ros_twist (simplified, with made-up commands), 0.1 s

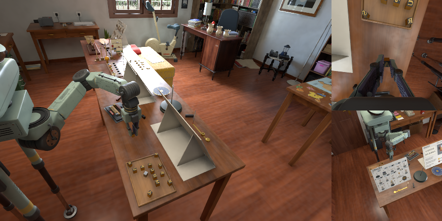R 611 -39 109, 0 -1 -100, -99 -15 0, 14. Base. Camera 457 -680 746, 37 71 -60, 90 -42 6

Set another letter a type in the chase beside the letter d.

twist: {linear: {x: -0.011, y: 0.180, z: 0.002}, angular: {x: 0.00, y: 0.00, z: -0.72}}
gripper: {position: 0.010}
cmd_vel: {linear: {x: 0.000, y: 0.000}, angular: {z: 0.00}}
